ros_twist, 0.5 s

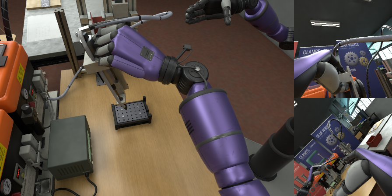R 670 -48 393, -7 99 -9, 100 7 0, 168, tips 26 -18 216, 37 182 218, 7 183 219, -22 184 213, -49 181 180. L 883 524 447, 90 1 -43, -40 -37 -84, 24, tips 16 -40 219, 28 -101 215, 11 -79 110, -18 -75 97, -39 -74 88. Camera 443 969 863, 32 -59 -74, -86 -51 3

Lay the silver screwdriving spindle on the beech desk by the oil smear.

right_twist: {linear: {x: 0.000, y: 0.000, z: 0.000}, angular: {x: 0.00, y: 0.00, z: 0.00}}
right_gripper: {position: 0.168}
right_thumb: {thumb_x: 0.000, thumb_y: 0.000, thumb_z: 0.000}
right_index: {index_x: 0.000, index_y: 0.000, index_z: 0.000}
right_middle: {middle_x: 0.000, middle_y: 0.000, middle_z: 0.000}
right_ring: {ring_x: 0.000, ring_y: 0.000, ring_z: 0.000}
right_little: {little_x: 0.000, little_y: 0.000, little_z: 0.000}
left_twist: {linear: {x: 0.025, y: 0.080, z: -0.117}, angular: {x: -0.38, y: 0.28, z: 0.04}}
left_gripper: {position: 0.009}
left_thumb: {thumb_x: 0.000, thumb_y: 0.000, thumb_z: 0.000}
left_index: {index_x: 0.000, index_y: 0.000, index_z: 0.000}
left_middle: {middle_x: 0.000, middle_y: 0.000, middle_z: 0.000}
left_ring: {ring_x: 0.000, ring_y: 0.000, ring_z: 0.000}
left_little: {little_x: 0.000, little_y: 0.000, little_z: 0.000}
